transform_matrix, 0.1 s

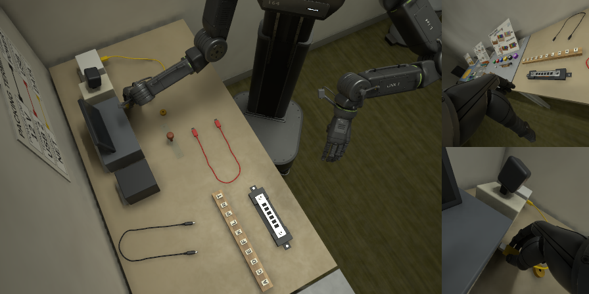R 336 -552 45, 16 -18 -97, -76 -65 0, 12, tips 13 27 104, 19 51 105, 5 52 105, -9 36 47, -18 35 43. L 444 189 253, 0 0 -100, -100 0 0, 81, tips 13 10 103, 18 -89 104, 3 -89 105, -11 -90 102, -24 -88 86. Base. Camera 959 -38 1198, -41 -9 -91, -23 97 1
right matrix: 0.630 -0.761 0.157 0.336 -0.739 -0.649 -0.183 -0.552 0.241 0.000 -0.970 0.045; gripper: 0.012; thumb: 0.013 0.027 0.104; index: 0.019 0.051 0.105; middle: 0.005 0.052 0.105; ring: -0.009 0.036 0.047; little: -0.018 0.035 0.043
left matrix: 0.000 -1.000 -0.002 0.444 -1.000 0.000 0.000 0.189 0.000 0.002 -1.000 0.253; gripper: 0.081; thumb: 0.013 0.010 0.103; index: 0.018 -0.089 0.104; middle: 0.003 -0.089 0.105; ring: -0.011 -0.090 0.102; little: -0.024 -0.088 0.086
base: 0.000 0.000 0.000

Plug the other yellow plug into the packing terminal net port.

right matrix: 0.630 -0.761 0.156 0.338 -0.738 -0.649 -0.184 -0.553 0.241 0.000 -0.970 0.045; gripper: 0.000; thumb: 0.014 0.041 0.099; index: 0.018 0.044 0.102; middle: 0.005 0.045 0.102
left matrix: 0.000 -1.000 -0.003 0.445 -1.000 0.000 0.000 0.189 0.000 0.003 -1.000 0.253
